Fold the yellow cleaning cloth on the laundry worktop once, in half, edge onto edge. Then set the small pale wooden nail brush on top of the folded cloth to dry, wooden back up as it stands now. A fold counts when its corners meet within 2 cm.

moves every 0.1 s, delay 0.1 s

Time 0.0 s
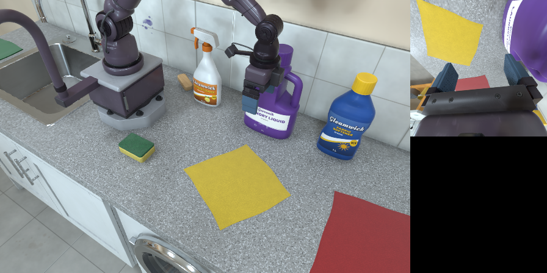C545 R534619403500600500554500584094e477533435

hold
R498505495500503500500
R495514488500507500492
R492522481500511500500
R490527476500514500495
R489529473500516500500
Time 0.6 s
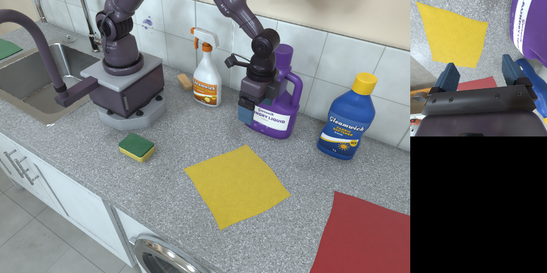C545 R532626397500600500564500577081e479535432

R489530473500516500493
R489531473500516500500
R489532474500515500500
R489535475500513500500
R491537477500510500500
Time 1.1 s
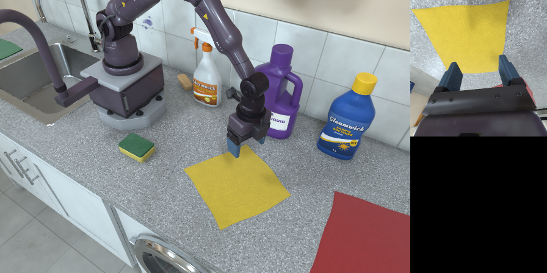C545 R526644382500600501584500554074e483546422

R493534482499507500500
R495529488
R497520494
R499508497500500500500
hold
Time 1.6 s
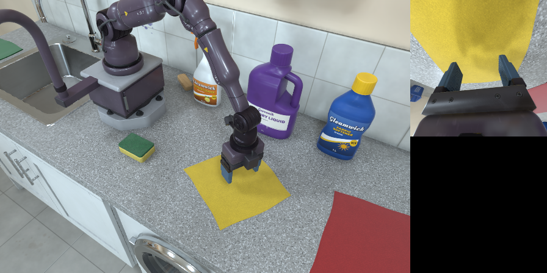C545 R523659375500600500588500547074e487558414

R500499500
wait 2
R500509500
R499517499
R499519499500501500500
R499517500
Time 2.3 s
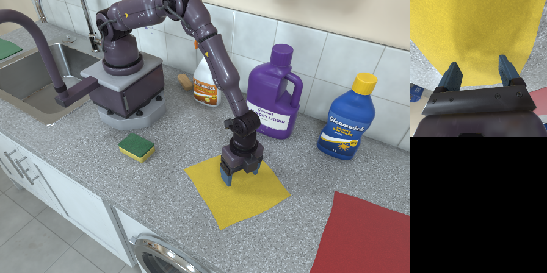C545 R523663375500600500588500547074e487560413

R500514501
R500510500
R500505500
hold
hold
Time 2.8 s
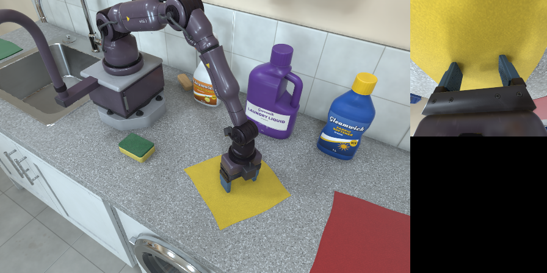C545 R523669375500600500589500546074e488565412

R499503501500500500490
R499503501500500500490
R499503502500500501490
R499503502500500501490
R498503503501500500490
R497503502500500500490
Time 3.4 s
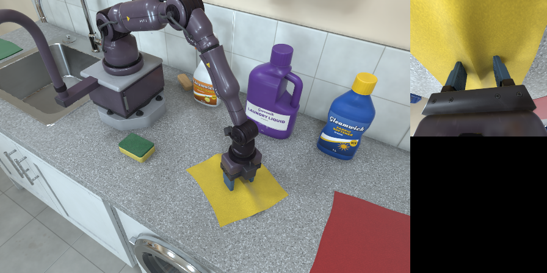C545 R523669375500600500589500546054e489564412

R498503502500500501490
R499503503500500501490
R499503503501499500490
R498503503501499500490
R498503503500500501490
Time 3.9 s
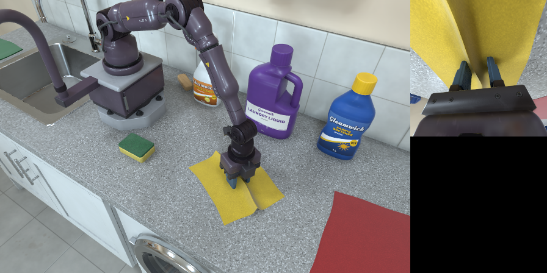C545 R522669376501600500589499546026e488564412

R498503503500500501490
R498503503501500500490
R498503502501500500492
R498503503500500501493
R499502503500500501495
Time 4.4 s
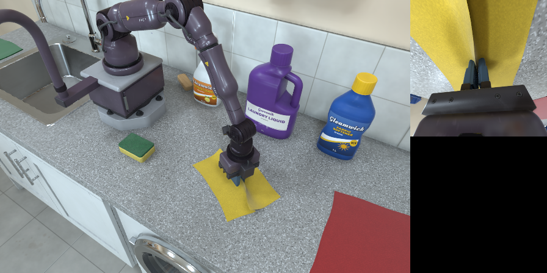C545 R522669376500600500589500546005e488563412

R499496502
R499488501
R499480500
R499479500
R500486500
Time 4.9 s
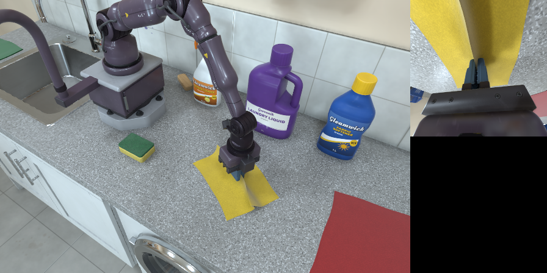C545 R522663377500600500589500546002e487560414

hold
hold
hold
hold
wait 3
R500487500
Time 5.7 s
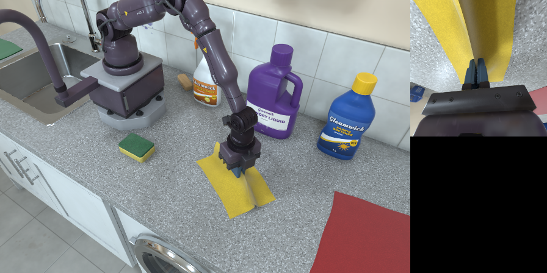C545 R522661377500600500589500546002e487557415

R500474500
R500468500
R499468500501500499500
R494476500502500497500
R488489499503500493500
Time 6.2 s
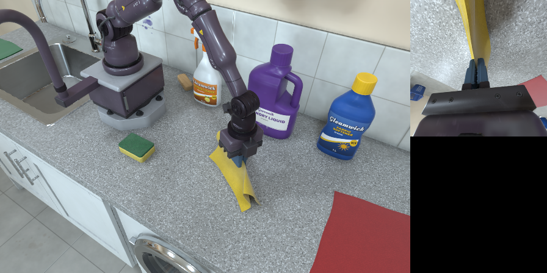C545 R521648377500600500589499546002e483549418

R481507498506500489500
R475521498508500485500
R472525500509500483500
R473521503509500483500
R474520507509500483500
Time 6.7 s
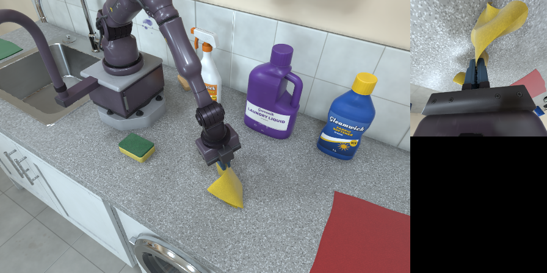C545 R509653376526596514585471544002e462548402

R474520511508500483500
R474521517508500483500
R475520522508500484500e449527479
R478516523506500488500e464520488
R483511520504500492500e477513494
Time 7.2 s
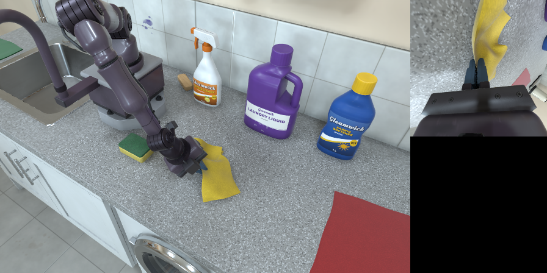C545 R495664385553580527571440537002e435560389

R490505512
R497502504501499499500
R500500500
hold
hold
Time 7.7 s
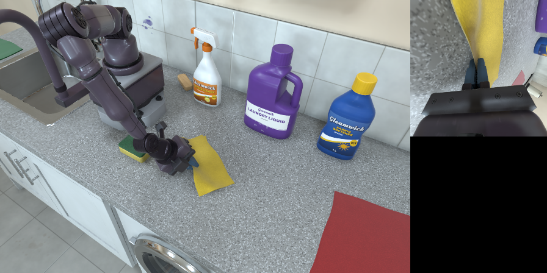C545 R491666389557577530568436536002e432562388

R499500500500500500515
R497498499500500501520e504495502
R491489495498500503500e512480508
R483481491497500506512e518467516
R481472491496497507500e522462522
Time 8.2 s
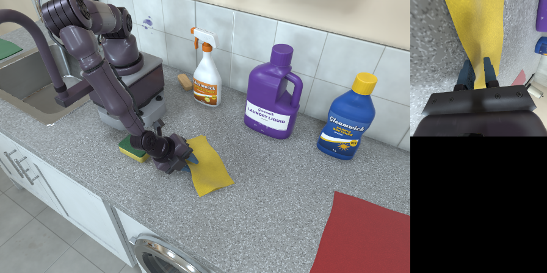C545 R488663388554579528570439537032e434558390

R482467492496492506514e518464525
R487469496499488502500e510474519
R493473500501484498511
R496476502501482497500
R496479504501482497507
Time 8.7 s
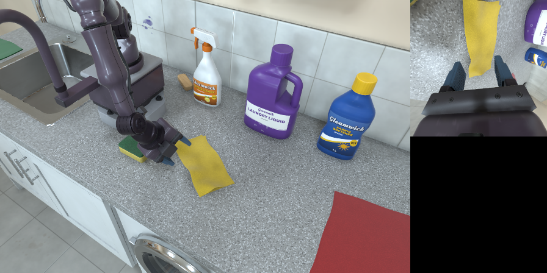C545 R481647385545582535563443553059e441542401

R498481505502483496500
R499482506502483496507
R499484506501483496500
R500486508501482496500
R501487508502482496500
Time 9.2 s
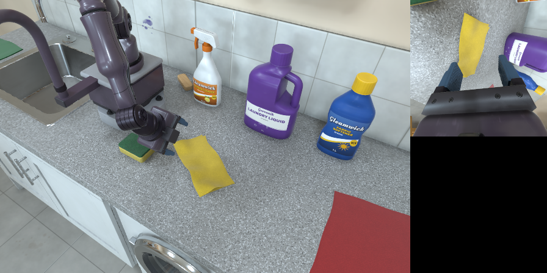C545 R480637388536578551538438569073e441539404

R501487509502483497500
R501488509501483497500
R502489509501483496500
R502490510502483496500
R502490510502483496500
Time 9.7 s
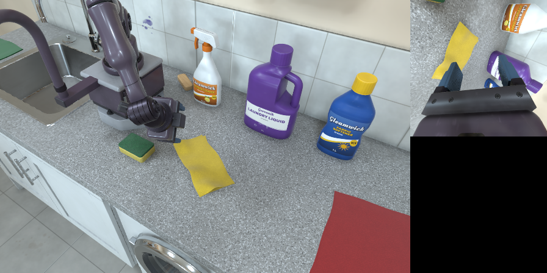C545 R481630393522575563509434575073e443537405

R502490509501483496500
R501490509501483496500
R501490510502483497500
R501490510502482497500
R501490509501482496500
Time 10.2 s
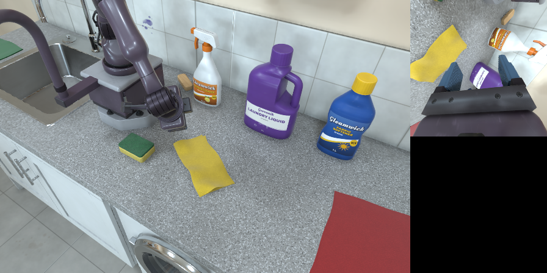C545 R481624399505572569480433571073e446536407

R502490509501483496500
R502490509501483496500
R501490509501483496500
R501490509501483497500
R502490509501483497500
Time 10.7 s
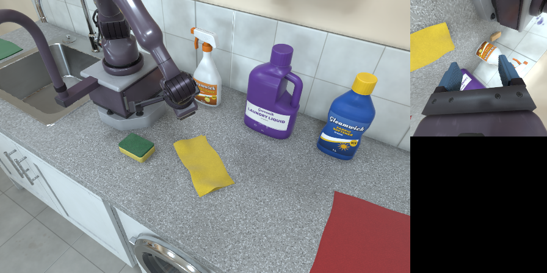C545 R482619404487571569453434559073e448534409

R501490508501483496500
R501491507502484497500
R501495504501490498500
hold
hold
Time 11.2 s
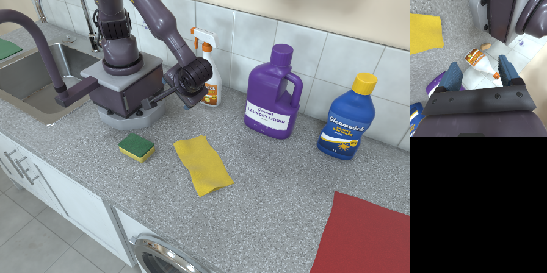C545 R483615407473571565436436543073e450533412

R500500500
hold
R501500502
R502499505501499501500
R504498510502497501500e500501499
R506497516503496500500e498501498
R508495520503496500500e498501498
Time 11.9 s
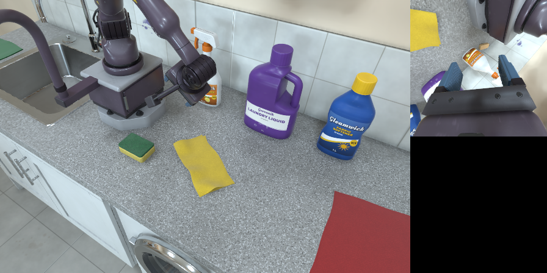C545 R484614411471569566436435540073e450533412

R509494524503494501500e498501498
R509492529504493501500e499502497
R507489532504492501500e498501498
R506487534503491501500e497501498
R504485536502490501500e497502497
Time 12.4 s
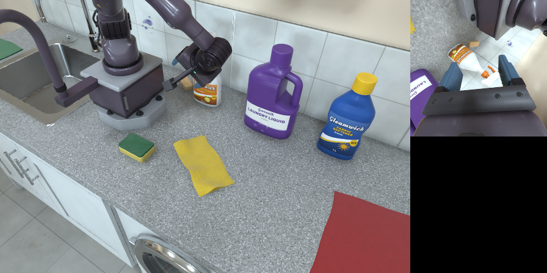C545 R488609426461565566432432527073e449533411

R501483536502489501500e496502497
R498481535501488501500e496502497
R495480534499488500500e495501497
R492481533498488499500e494501497
R489481530497488498500e494501497
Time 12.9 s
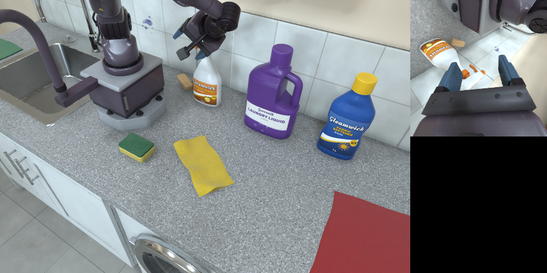C545 R487599446447564555429431512073e447534410

R486481526496489498500e493501497
R485483522496490497500e493501497
R485485519495490497500e494501498
R485487516495491497500e495501498
R486489513495493496500e494501498
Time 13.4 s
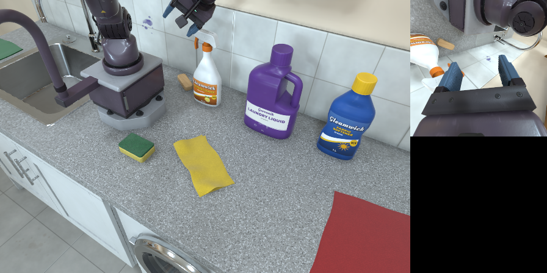C545 R479590459441572537423436502073e443534409

R487491510495494496500e494501498
R488493508496495497500e496501499
R491495506497496497500e497500499
R494496504497497498500e498500499
R496498502498499499500
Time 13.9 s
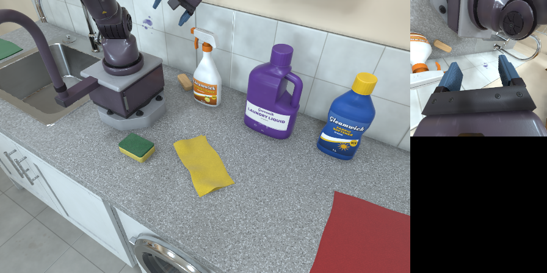C545 R473586463443578525419441500073e440534408

hold
hold
hold
R500501502501499500500
R499504509502498499500e507504497
R496508519504497499500e514508493
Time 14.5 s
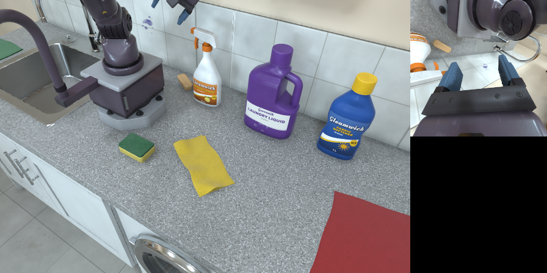C545 R472586465443579524419442499073e440534408

R493512529507496499500e522512491
R488514536510495499500e529516491
R482514541512495501500e534519492
R477513541512495503500e538521495
R473510537511495504500e538521499
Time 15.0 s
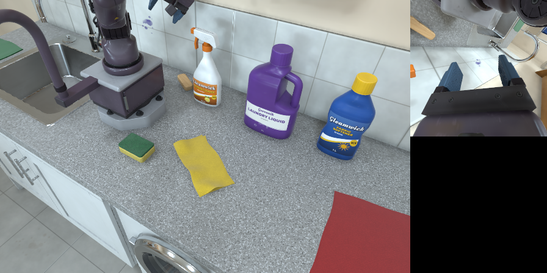C545 R465593483441574531420443482073e454541404

R473507531509496504500e533519501
R477504522507497504500e526515503
R484502513505498503500e516510502
R493501506e507505501
hold
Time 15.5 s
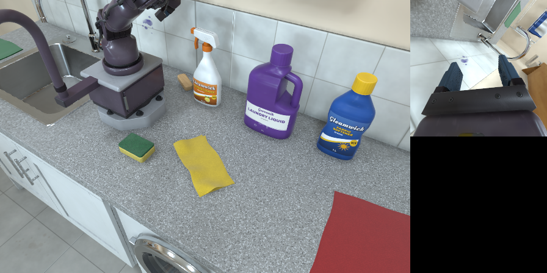C545 R453596495434566536425441469073e470550405

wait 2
R501501500
R502506501498500499500
R504513502495500498500e510499508
R506522503493500497500e516500512
R507530503491500495500e519499517
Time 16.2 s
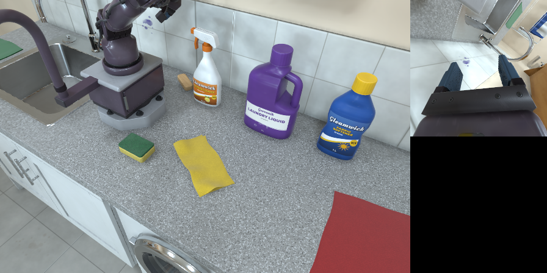C545 R454599496435568534424441472073e472550407

R508536502488500493500e521497522
R510541502487500491500e523496527
R511545500487499489500e524496532
R512547498487497488500e522495535
R512546496488496486500e520495538
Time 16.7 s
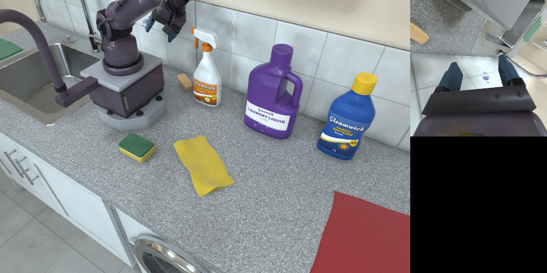C545 R459620497445582517417448483073e485549420

R513543494489495485500e516494539
R514540493491494485500e512494540
R514535493493493485500e509494538
R513529493495492486500e506494536
R513524494496492488500e503494532
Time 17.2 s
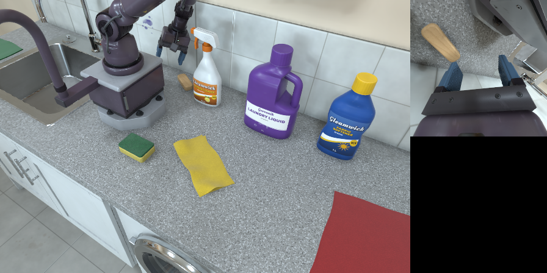C545 R466643494468595496407468482073e494547442

R511519495497493490500e501495528
R509513496498494492500e499496522
R507509497499496494500e499497516
R504505498500497496500e499498510
R502502499e499499504
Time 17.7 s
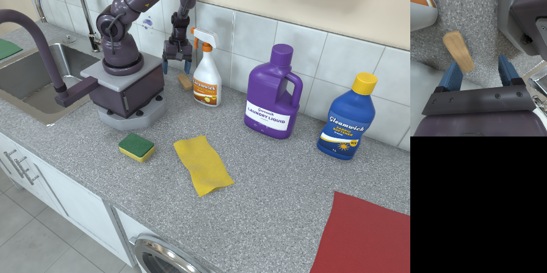C545 R472653492486598489406483472073e494545456

hold
hold
R508508504499502495500
R516516507498503489500
R514519505499502488500
